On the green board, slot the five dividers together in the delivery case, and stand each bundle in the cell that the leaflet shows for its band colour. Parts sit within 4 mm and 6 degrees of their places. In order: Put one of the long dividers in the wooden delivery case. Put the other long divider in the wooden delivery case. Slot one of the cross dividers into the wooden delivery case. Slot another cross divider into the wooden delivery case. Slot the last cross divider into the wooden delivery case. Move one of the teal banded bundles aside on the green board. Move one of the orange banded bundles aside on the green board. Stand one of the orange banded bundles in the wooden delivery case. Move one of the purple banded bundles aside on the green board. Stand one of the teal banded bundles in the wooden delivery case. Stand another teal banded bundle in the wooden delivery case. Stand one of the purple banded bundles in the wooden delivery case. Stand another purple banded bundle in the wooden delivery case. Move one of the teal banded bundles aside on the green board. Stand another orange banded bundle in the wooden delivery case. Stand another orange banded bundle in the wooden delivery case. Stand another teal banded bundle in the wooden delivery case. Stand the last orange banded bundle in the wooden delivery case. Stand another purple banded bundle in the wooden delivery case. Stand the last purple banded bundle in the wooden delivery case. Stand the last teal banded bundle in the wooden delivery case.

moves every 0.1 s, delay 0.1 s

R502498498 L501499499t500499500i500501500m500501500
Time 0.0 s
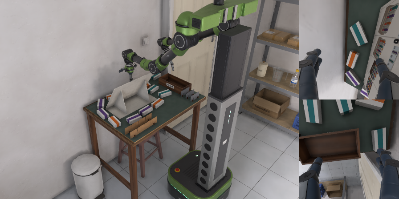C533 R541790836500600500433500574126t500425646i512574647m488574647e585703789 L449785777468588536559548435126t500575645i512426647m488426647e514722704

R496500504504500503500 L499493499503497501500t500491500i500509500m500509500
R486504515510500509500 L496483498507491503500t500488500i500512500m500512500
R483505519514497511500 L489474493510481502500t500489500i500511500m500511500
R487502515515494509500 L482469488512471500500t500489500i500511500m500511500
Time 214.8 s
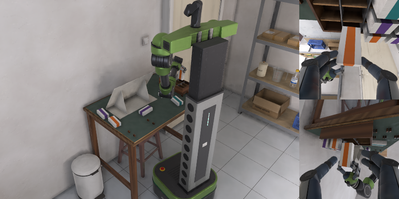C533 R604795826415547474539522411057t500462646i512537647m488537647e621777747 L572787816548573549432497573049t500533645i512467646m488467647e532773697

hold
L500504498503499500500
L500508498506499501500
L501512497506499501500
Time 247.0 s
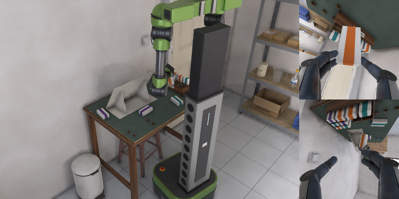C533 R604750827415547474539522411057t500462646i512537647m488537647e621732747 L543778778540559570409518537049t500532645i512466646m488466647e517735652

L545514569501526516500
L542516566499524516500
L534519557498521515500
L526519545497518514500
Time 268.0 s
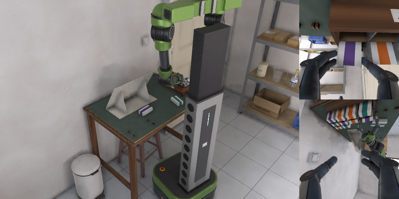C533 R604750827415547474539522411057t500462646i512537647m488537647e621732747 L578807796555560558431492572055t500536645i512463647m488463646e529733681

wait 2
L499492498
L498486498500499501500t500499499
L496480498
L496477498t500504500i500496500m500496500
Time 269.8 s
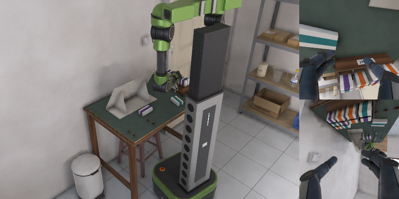C533 R604750827415547474539522411057t500462646i512537647m488537647e621732747 L542810765502595532435477572069t500544646i512458647m488458646e519736659

L441512445472494526500
L441507445471493525500
L441503445470491523500
L442501447469490522500
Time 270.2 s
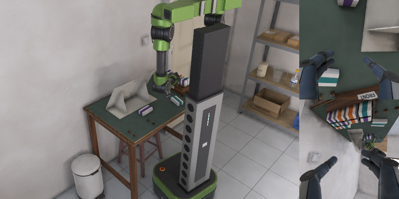C533 R604750826415547474539522411057t500462646i512537647m488537647e621732747 L522814747473596501436482575069t500544646i512458647m488458646e518736657

L445501450468488520500
L451502456467488519500
L464505468471490515500
L478508480476494512500
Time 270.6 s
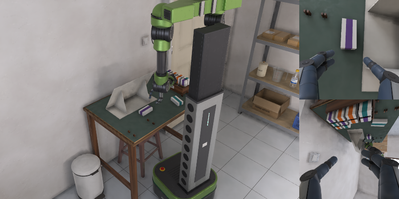C533 R604750826415547474539522411057t500462646i512537647m488537647e621732747 L505815730456582464430493571069t500544646i512458647m488458646e520736663

L489506491485497507500
hold
L498501498
hold
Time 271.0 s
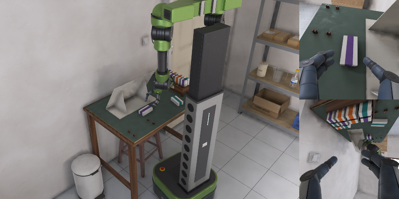C533 R604750827415547474539522411057t500462646i512537647m488537647e621732747 L501816727451571449427500569069t500544646i512458647m488458646e522735669

hold
hold
hold
hold
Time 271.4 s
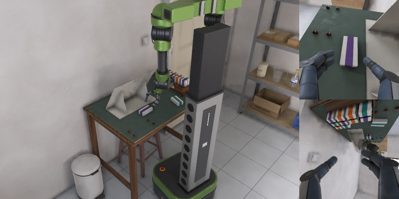C533 R604750827415547474539522411057t500462646i512537647m488537647e621732747 L500816726451571449427500569069t500544646i512458647m488458646e522735669

L500500499
L500500499
hold
L500500499
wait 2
L498509498
L497518497
L496525497
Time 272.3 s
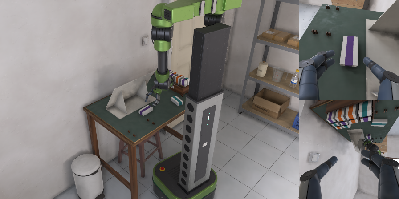C533 R604750826415547474539522411057t500462646i512537647m488537647e621732747 L500818726451571449427500569069t500544646i512458647m488458646e522735671

L497527497
L498524499500500500500
L499520499t500496500i500504500m500504500
L500512499t500495500i500505500m500505500
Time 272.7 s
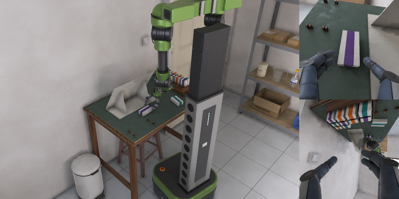C533 R604750827415547474539522411057t500462646i512537647m488537647e621732747 L499826726451570448427500568069t500543646i512458647m488458646e523734677

Lt500495500i500505500m500505500
Lt500495500i500505500m500505500
Lt500495500i500505500m500505500
Lt500495500i500505500m500505500
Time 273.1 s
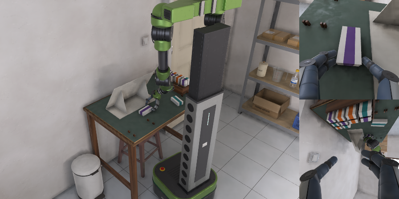C533 R604750827415547474539522411057t500462646i512537647m488537647e621732747 L499828726451570448427500568057t500538646i512463647m488463646e524734678

Lt500495500i500505500m500505500
Lt500500499i500501500m500505500
Lt500495499i500503500m500503500
Lt500484496i500512498m500511498
Lt500473492i500520495m500519495
Lt500472491i500523494m500523494
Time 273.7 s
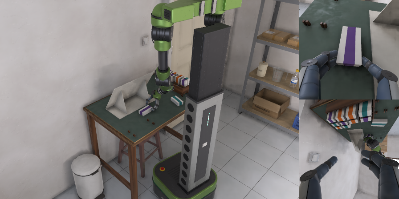C533 R604750827415547474539522411057t500462646i512537647m488537647e621732747 L499828726451570448427500568050t500533645i512466647m488466647e524734678

Lt500472491i500524494m500524494
Lt500473491
L500498499
L500490499
L501481499
L505473500502501498500
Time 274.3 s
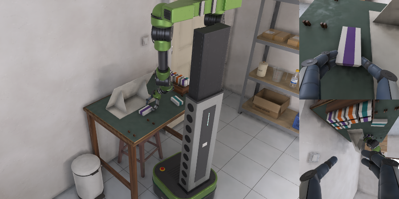C533 R604750827415547474539522411057t500462646i512537647m488537647e621732747 L500827726451571448427500568049t500532644i512466647m488466646e523735676

L512470501504501495500
L528468509510502490500
L545467517515503486500
L557467529519503482500
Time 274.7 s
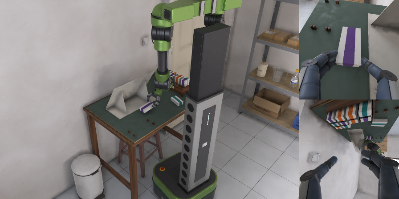C533 R604750826415547474539522411057t500462646i512537647m488537647e621732747 L505818728456577454428500570049t500532644i512466647m488466646e521736666

L562468538521503480500
R500499499 L560468546523503478500
L557469552524502477500
L552469557525502476500
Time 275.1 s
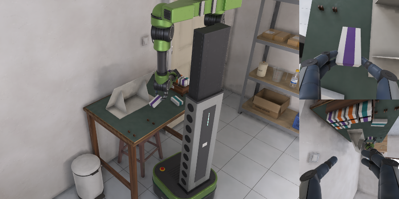C533 R604750827415547474539522411057t500462646i512537647m488537647e621732747 L525808741473593476431499572049t500532644i512466647m488466646e521736664

L548469561525502476500
L543469564525502475500
L539469566525501475500
L535470569525501474500
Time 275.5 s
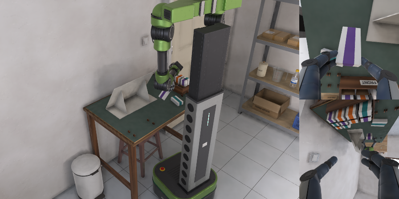C533 R604750827415547474539522411057t500462646i512537647m488537647e621732747 L541798762500600504432497573049t500532644i512466647m488466646e522736667

L531471570525501474500
L527474571526501473500
L523479570526500473500
L517489561524500475500
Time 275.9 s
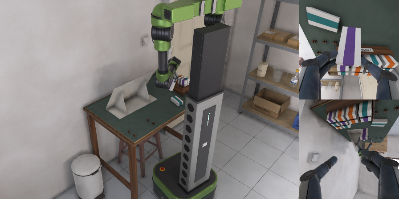C533 R604750827415547474539522411057t500462646i512537647m488537647e621732747 L552789786528591530432497573049t500532644i512466647m488466646e524735674

L512499548520500479500
L506504529514500486500
L502503514508500492500
hold
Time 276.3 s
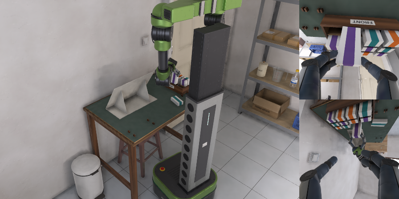C533 R604750827415547474539522411057t500462646i512537647m488537647e621732747 L557788801546575547431497572049t500532644i512466647m488466646e524734679

hold
hold
hold
L501503499503500500500
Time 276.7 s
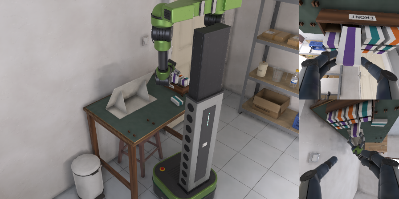C533 R604750826415547474539522411057t500462646i512537647m488537647e621732747 L557788802548573549431497572049t500532644i512466647m488466646e524734679

L503507498506500500500
L504511497
L503514497
L501518498
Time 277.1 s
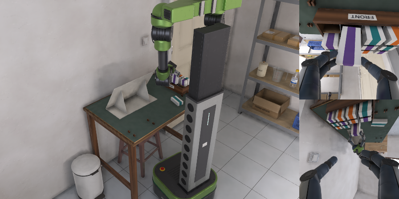C533 R604750827415547474539522411057t500462646i512537647m488537647e621732747 L558791802548571552431493572049t500532644i512466647m488466646e524734678

L500522499
L499526499
L499527499t500474492i500525493
L499524499
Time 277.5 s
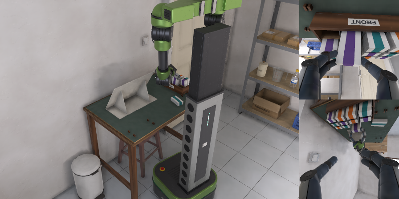C533 R604750827415547474539522411057t500462646i512537647m488537647e621732747 L558800802548571552431493572049t500532644i512466647m488466646e524734680

L500519499
L500515499
L500513498t500480495i500519496m500518496
L500508498t500493499i500506499m500506499
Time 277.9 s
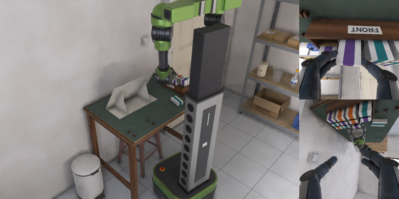C533 R604750827415547474539522411057t500462646i512537647m488537647e621732747 L558806802548571552431493572049t500532644i512467647m488466646e525733683

L500504498t500501500i500499500m500499500
Lt500502500i500498500m500498500
L500501497t500502500i500497500m500497500
Li500498500m500498500
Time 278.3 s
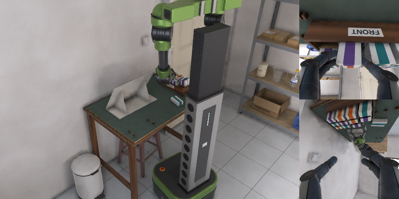C533 R604750826415547474539522411057t500462646i512537647m488537647e621732747 L558807802548571552431493572054t500535645i512464647m488464646e525733683

hold
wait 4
L500498498
Lt500500499
hold
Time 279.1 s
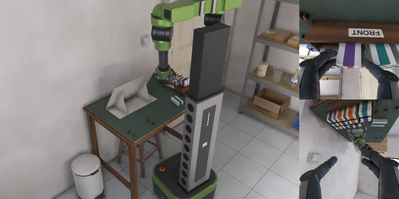C533 R604750827415547474539522411057t500462646i512537647m488537647e621732747 L558807802548571552431493572055t500536645i512463647m488463646e525733683

hold
hold
L499493499t500500501
L499486499
L498479499
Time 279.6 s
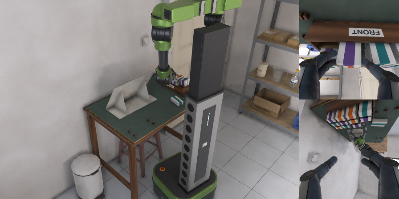C533 R604750827415547474539522411057t500462646i512537647m488537647e621732747 L558805802547571552431493572056t500536645i512463647m488463646e525733682

L497476499t500504500i500496500m500496500
L495473497500501501500t500507500i500494500m500494500
L495471495501503503500
L497473486502508510500t500504501
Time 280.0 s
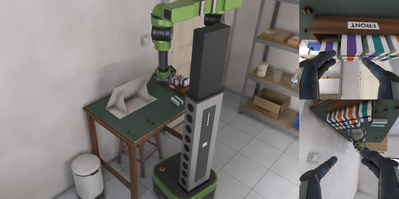C533 R604750827415547474539522411057t500462646i512537647m488537647e621732747 L557797801547571552432492573066t500541645i512459647m488459646e524734678

L500478474502514518500
L505486463503520526500
L508494455504525531500
L510502451504527534500
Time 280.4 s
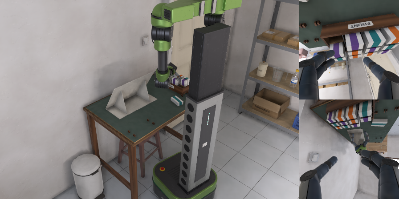C533 R604750827415547474539522411057t500462646i512537647m488537647e621732747 L557792791538581546451475584068t500543646i512458647m488458646e522736669

L511506450504528536500
L511510450504528536500
L511512451504528536500
L510514451504528536500
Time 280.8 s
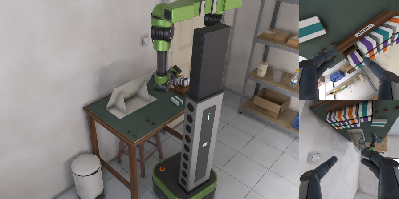C533 R604750826415547474539522411057t500462646i512537647m488537647e621732747 L561795775516590541493460591068t500543646i512458647m488458646e519736658

L510516452504528536500
L509517453504528535500
L508519454504528535500
L507521455504528535500
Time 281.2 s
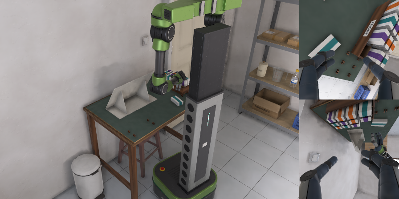C533 R604750826415547474539522411057t500462646i512537647m488537647e621732747 L563800760492589544538462584068t500543646i512458647m488458646e513735652

L506523457504528536500
L505525459504528535500
L504528462504527534500
L503532469503524531500
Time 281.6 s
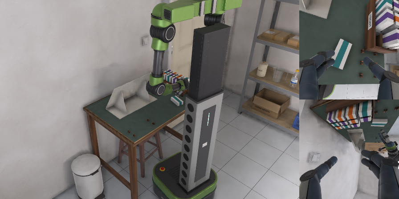C533 R604750827415547474539522411057t500462646i512537647m488537647e621732747 L564808747472580554574482565068t500543646i512458647m488458646e509735650

L502532477503520526500
L501524486502513517500
hold
hold
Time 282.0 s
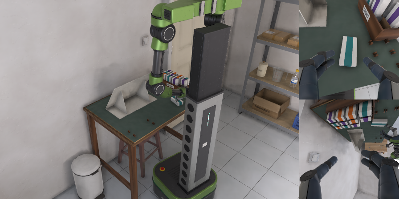C533 R604750827415547474539522411057t500462646i512537647m488537647e621732747 L565816742465570562587500550068t500543646i512458647m488458646e509735653

L500501498499501500500
hold
hold
hold
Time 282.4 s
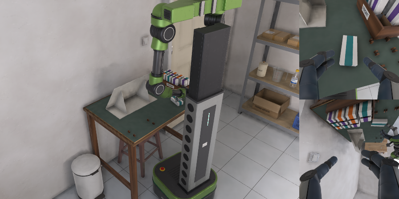C533 R604750827415547474539522411057t500462646i512537647m488537647e621732747 L565817742465571561587500549068t500543646i512458647m488458646e509735653

hold
L499508501
L498517503500499500500
L498524503
L499525502
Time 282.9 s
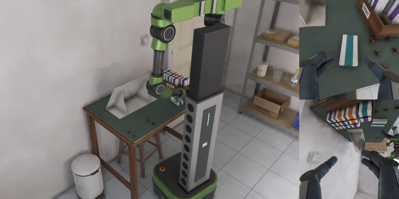C533 R604750827415547474539522411057t500462646i512537647m488537647e621732747 L565820742465571561587500550068t500543646i512458647m488458646e512735655

L499523500
L500518499t500496500i500504500m500504500
L499512498t500495500i500505500m500505500
Lt500495500i500505500m500505500
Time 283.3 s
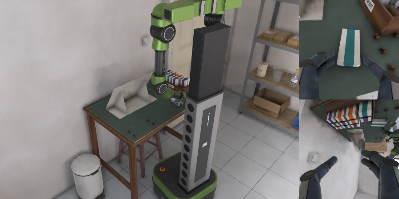C533 R604750827415547474539522411057t500462646i512537647m488537647e621732747 L564827743464571561587500550065t500541646i512459647m488459646e515736657

Lt500495500i500505500m500505500
Lt500495500i500505500m500505500
Lt500495500i500505500m500505500
Lt500495500i500505500m500505500
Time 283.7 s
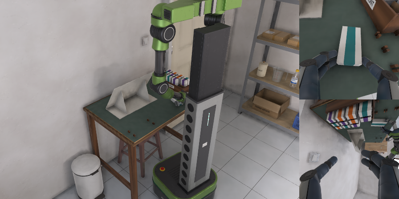C533 R604750826415547474539522411057t500462646i512537647m488537647e621732747 L564828743465571561587500550054t500536646i512465647m488465646e515736657

Lt500499500i500501500m500501500
Lt500489498i500508499m500508499
Lt500478494i500516497m500516497
Lt500471489i500523494m500523494
Lt500472490
Li500525494m500524494
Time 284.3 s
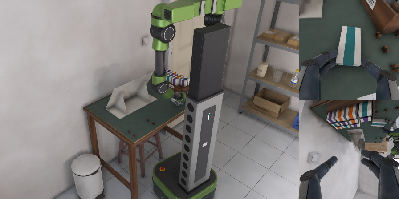C533 R604750827415547474539522411057t500462646i512537647m488537647e621732747 L564828743465571561587500550049t500532645i512466647m488466647e515736657

hold
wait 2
L500498499
L500490499
L500481499501499499500
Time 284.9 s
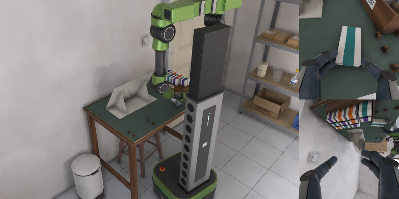C533 R604750827415547474539522411057t500462646i512537647m488537647e621732747 L564828743465571561587500550049t500532645i512466647m488466647e515736657

L501472500500496496500
L503467502499492492500
L506463507497485485500
L509461513496479478500
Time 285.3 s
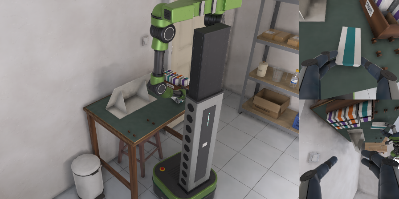C533 R604750826415547474539522411057t500462646i512537647m488537647e621732747 L565818744466574557582494557049t500532645i512466647m488466647e511735654

L511461519494474473500
L511463523494472470500
L510465526494472469500
L509467527494472468500
